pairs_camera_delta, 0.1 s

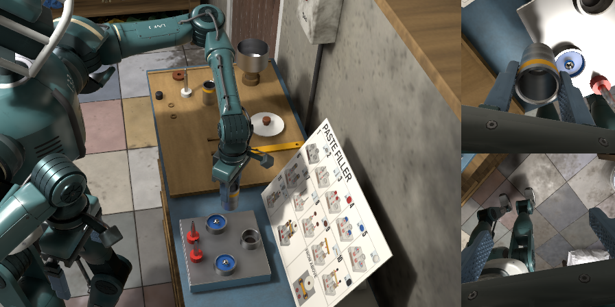R -253 185 989, -3 71 71, -30 67 -68, 110. L -1 92 1457, -4 70 71, -49 61 -63, 44. Base. Camera 1227, 3 -71 -71

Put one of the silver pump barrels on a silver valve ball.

R: position x=+0 y=+0 z=+0 rotation rx=+0.0 ry=+0.0 rz=+0.0 | L: position x=+2 y=+34 z=-44 rotation rx=-0.3 ry=+0.1 rz=-0.1 grip=-10
